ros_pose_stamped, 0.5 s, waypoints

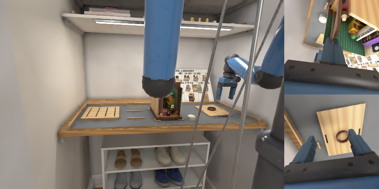R 522 -321 119, 8 0 -100, 0 100 0, 76. L 465 49 219, 15 -51 -84, 96 28 0, 4. Base. Camera -286 322 328, 96 -15 -22, -15 -99 2
right_pose: {position: {x: 0.5219, y: -0.3209, z: 0.1193}, orientation: {x: -0.002, y: 0.999, z: 0.000, w: 0.041}}
right_gripper: {position: 0.0759}
left_pose: {position: {x: 0.4648, y: 0.0491, z: 0.2194}, orientation: {x: 0.577, y: 0.768, z: -0.166, w: 0.224}}
left_gripper: {position: 0.0037}
base: {forward: 0.0000, left: 0.0000, turn_left: 0.000}

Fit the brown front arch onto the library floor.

right_pose: {position: {x: 0.5219, y: -0.3209, z: 0.1193}, orientation: {x: -0.001, y: 0.999, z: 0.000, w: 0.042}}
right_gripper: {position: 0.0754}
left_pose: {position: {x: 0.4765, y: 0.0495, z: 0.2189}, orientation: {x: 0.577, y: 0.768, z: -0.166, w: 0.224}}
left_gripper: {position: 0.0018}
base: {forward: -0.0001, left: 0.0000, turn_left: 0.000}
